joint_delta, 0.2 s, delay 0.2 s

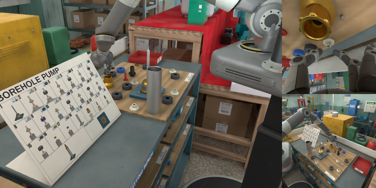R joints -34 61 -14 81 -42 23 -10, 778 224 63, 52 -17 -84, 38 92 5, 31, tips 0 -32 176, 30 119 162, 0 22 177, -30 119 162. Torso joints 880. Base. Camera -238 860 546, 65 -60 -47, -68 -73 0

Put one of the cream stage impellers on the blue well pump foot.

R499502499499500499501501t500503500i500506494m500505502r500506494 B500500500
